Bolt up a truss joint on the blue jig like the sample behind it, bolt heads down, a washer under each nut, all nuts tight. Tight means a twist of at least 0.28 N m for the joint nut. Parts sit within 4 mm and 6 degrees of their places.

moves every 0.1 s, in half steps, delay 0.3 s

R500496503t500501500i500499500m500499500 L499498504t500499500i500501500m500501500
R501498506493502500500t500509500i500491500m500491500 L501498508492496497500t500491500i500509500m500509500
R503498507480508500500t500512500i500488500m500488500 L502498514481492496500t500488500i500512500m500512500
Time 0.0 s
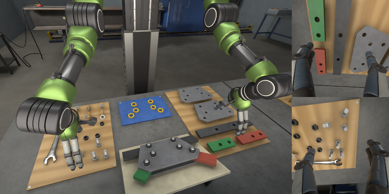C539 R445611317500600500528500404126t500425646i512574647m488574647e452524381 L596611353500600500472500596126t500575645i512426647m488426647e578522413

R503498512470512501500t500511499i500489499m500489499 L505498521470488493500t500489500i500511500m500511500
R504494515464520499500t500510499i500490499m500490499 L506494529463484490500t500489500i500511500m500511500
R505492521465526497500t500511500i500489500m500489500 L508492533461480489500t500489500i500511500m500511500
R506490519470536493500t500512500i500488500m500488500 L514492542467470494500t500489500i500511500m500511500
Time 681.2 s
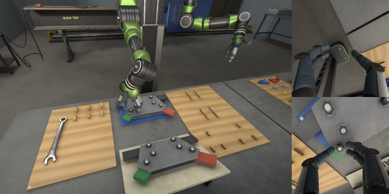C539 R487619372504600500600496496028t500477646i512522646m488522646e480535452 L649592477500600501469501405055t500537646i512465646m488464646e574545524

R497500500497396500500
R497502500496428499500
hold
hold
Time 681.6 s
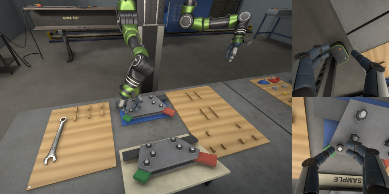C539 R487619372502600503576496565028t500477646i512522646m488522646e476540463 L649592477500600501469501405055t500537646i512465646m488464646e574545524

R500500500498494499500
hold
R499500502
hold
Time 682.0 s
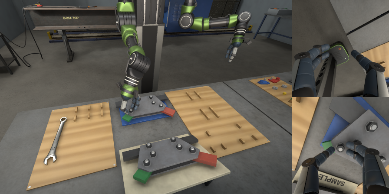C539 R487620372502600502559497581028t500477646i512522646m488522646e475541466 L649592477500600501469501405055t500537646i512465646m488464646e574545524

R498500503500494500500t500505500i500495500m500495500
R498500503500480500500
R499502502502474501500t500505500m500495500
R499502502500484500500t500505500i500495500m500495500
R499502502500514500500t500503499i500498500m500498500
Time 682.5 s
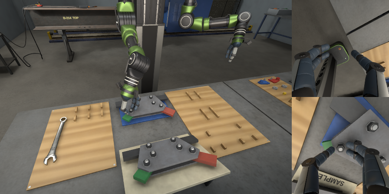C539 R487620372502600502558497582026t500478646i512521646m488521647e475541466 L649592477500600501469501405055t500537646i512465646m488464646e574545524

R498502503500562500500t500515493i500489496m500489496
R498500503500604500500t500526485i500481491m500481491
R498500503500632500500t500526486
R499498504500644500500t500527485i500479490m500483492
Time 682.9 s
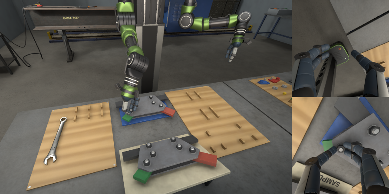C539 R487620372502600502554497584015t500483645i512515646m488515646e475541466 L649592477500600501469501405055t500537646i512465646m488464646e574545524

R499496504500648503500t500529482i500476487m500481490
R499496504500650503500t500530482i500475487
R501496506503650502500
R502496504503652502500t500531481i500474486m500481490
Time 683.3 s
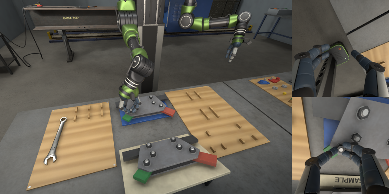C539 R486621372504600501595496531008t500487643i512514645m488510644e479537455 L649592477500600501469501405055t500537646i512465646m488464646e574545524

R502496504503652502500i500473486
R502496504502652501500
R502496504502650501500t500531480
R503496502503650500500
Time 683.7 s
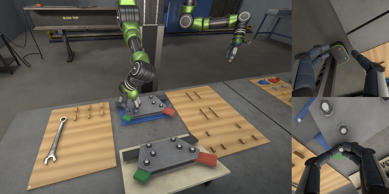C539 R486621372504600498592496461007t500487643i512514645m488509644e481531444 L649592477500600501469501405055t500537646i512465646m488464646e574545524

R503496502503650500500
R502496501501652498500
R503496500501652498500i500472485m500481490
R503496500502652497500
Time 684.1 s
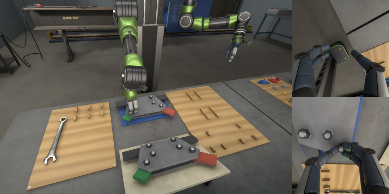C539 R486621372500600496525496403007t500487643i512514645m488509644e478523432 L649592477500600501469501405055t500537646i512465646m488464646e574545524

R502494497501652496500
R502494497500652497500
R501494496500652497500
R501494496500652497500
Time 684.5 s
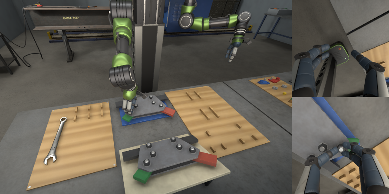C539 R487621373497600497447496416007t500487643i512514645m488509644e472528439 L649592477500600501469501405055t500537646i512465646m488464646e575545524

R500494497498652496500
R498494496497652498500
R498494496497652498500
R497494498497650498500
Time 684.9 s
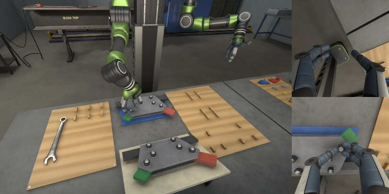C539 R487621373495600501402495481007t500487643i512514645m488509644e470536452 L649592477500600501469501405055t500537646i512465646m488464646e575545524

R497494498494644498500t500528483i500473485m500486494
R496494499494632498500t500522488i500476487m500498500
R496494499494594498500t500521490i500477488m500500501
Rt500519491i500478489m500502501
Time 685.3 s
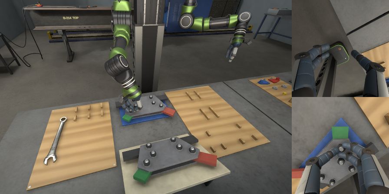C539 R487621372496600504414494550000t500490641i512513645m488496637e470540462 L649592477500600501469501405055t500537646i512465646m488464646e575545524

Rt500515493i500481491m500506503
Rt500512496i500485494m500508504
R494496501497504500500t500511496i500484493
hold
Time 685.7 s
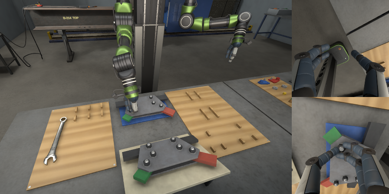C539 R487621372499600504455496589000t500489643i512514645m488494637e471542469 L649592477500600501469501405055t500537646i512465646m488464646e574545524

Ri500484493
Rt500510496i500485494m500507504
Rt500508497i500489495m500505502
R493494503500498500500t500503499i500496499m500502501
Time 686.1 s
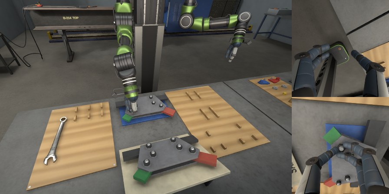C539 R487620372499600503458497591001t500487644i512515646m488497638e471543470 L649592477500600501469501405055t500537646i512465646m488464646e574545524

R492490504500490500500t500499500i500501500m500501500
R494490505502456501500t500498500i500502500m500502501
R493492503502420501500t500498500i500503500m500504501
R496496502500388500500t500498499i500505500m500505501
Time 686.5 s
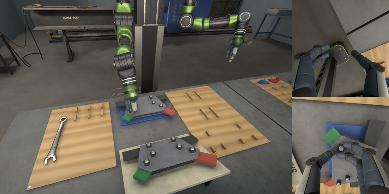C539 R487620372499600503458497591003t500486644i512516646m488497638e471543470 L649592477500600501469501405055t500537646i512465646m488464646e574545524

R498498499498370499500t500495500m500515505
R501498498500360497500t500494500m500519506
R503498500500358497500t500494500m500522507
R502500501500356497500t500498500i500501500m500523507
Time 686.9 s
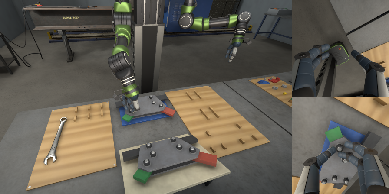C539 R486619372496600503425495566012t500481645i512520646m488501639e470542467 L649592477500600501469501405055t500537646i512465646m488464646e574545524

R500502503501356496500m500521506
R500496500502356497500t500501501m500504502
R500496503502356497500m500496500
R500494503503356500500
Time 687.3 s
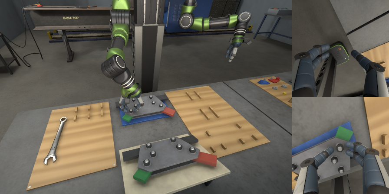C539 R487620372495600499400495494030t500475645i512522646m488524646e469538456 L649592477500600501469501405055t500537646i512465646m488464646e574545524

R501496506503358500500t500501500
R499494504503358500500
R499496504502358501500
R499494504502356501500
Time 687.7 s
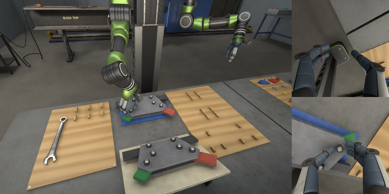C539 R486620372498600497434496425029t500476646i512522646m488523647e471531442 L649592477500600501469501405055t500537646i512465646m488464646e574545524

R499496504502356501500
R498496503502356501500
R498496503500356503500
R499496504500356503500
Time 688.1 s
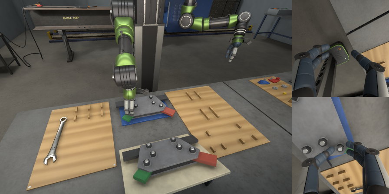C539 R486620372501600496515496401028t500477646i512522646m488523647e477524434 L649592477500600501469501405055t500537646i512465646m488464646e574545524

R499496504500356503500
R500498503500358503500
R499498502500358503500
R499498502499358502500
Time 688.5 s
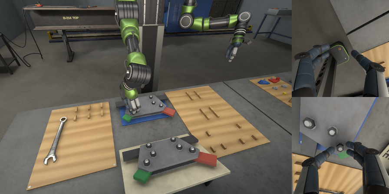C539 R486619372504600498581496441028t500477646i512522646m488523647e481529441 L649592477500600501469501405055t500537646i512465646m488464646e574545524

R498498503499356502500
R498498503499356502500
R496498502497358500500
R497500500497380500500
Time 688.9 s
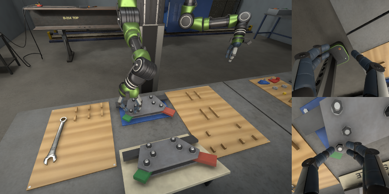C539 R487619372504600501600496505028t500477646i512522646m488523647e480534450 L649592477500600501469501405055t500537646i512465646m488464646e574545524

R496504499496412502500
R497504500496446502500
hold
hold
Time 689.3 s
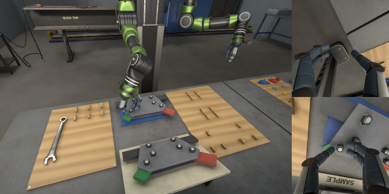C539 R486619372502600504571496570028t500477646i512522646m488523647e477540462 L649592477500600501469501405055t500537646i512465646m488464646e574545524

hold
hold
hold
R500498500500484497500t500505500i500496500m500494500
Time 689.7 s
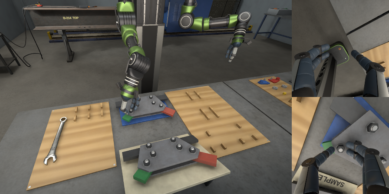C539 R486620372501600503558497581028t500477646i512522646m488523647e475541466 L649592477500600501469501405055t500537646i512465646m488464646e574545524

R501500498500472497500
R500500500500478497500t500505500i500496500m500494500
R502502501500500497500t500505500i500496501m500495500
R500500503501548498500i500496501
R500500503500594500500t500504499i500498499m500496499
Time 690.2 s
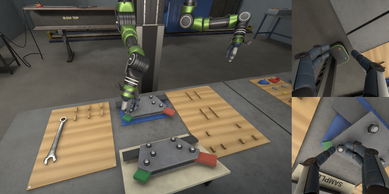C539 R487620372502600503551497586020t500481646i512519646m488518647e475542467 L649592477500600501469501405055t500537646i512465646m488464646e574545524

R498500503500626500500t500513495i500491496m500490496
R496500502499642502500t500501500i500498500m500499500
R496498502500648503500m500502501
R498498503500650503500
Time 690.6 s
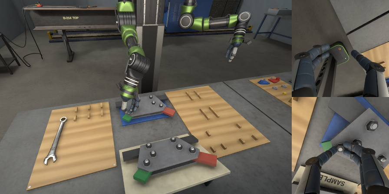C539 R487620372504600502572496569011t500485645i512515646m488513646e477540462 L649592477500600501469501405055t500537646i512465646m488464646e574545524

R499498504502650501500
R498498503502650501500m500501500
R498500503502650501500
R498500503502648501500
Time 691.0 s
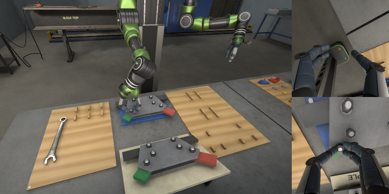C539 R487620372504600498600496496012t500484646i512515647m488513647e481534449 L649592477500600501469501405055t500537646i512465646m488464646e574545524

R499500504503648500500
R501500506503650500500
R499498504503650500500
R500498503501650498500
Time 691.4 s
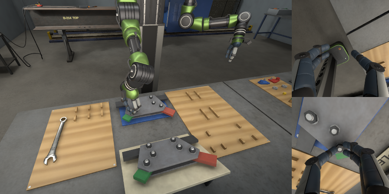C539 R487620372502600496573496432013t500484646i512515647m488513646e481527439 L649592477500600501469501405055t500537646i512465646m488464646e574545524

R500498503501650498500
R499498502501650498500
R499500502500650497500
R499500502500650497500
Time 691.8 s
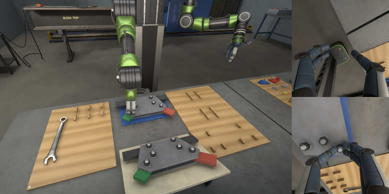C539 R487620372498600496500496400012t500484646i512514647m488514647e477523432 L649592477500600501469501405055t500537646i512465646m488464646e574545524

R499500502500650497500
R502500501500650497500
R499500502500650497500
R499500502498650499500
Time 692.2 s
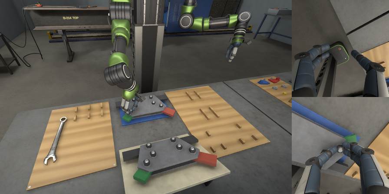C539 R487620372496600498421496439012t500484646i512514647m488514647e471531444 L649592477500600501469501405055t500537646i512465646m488464646e574545524

R499500504498650499500
R500500503498648499500
R499500502498644499500
R500500500497636500500
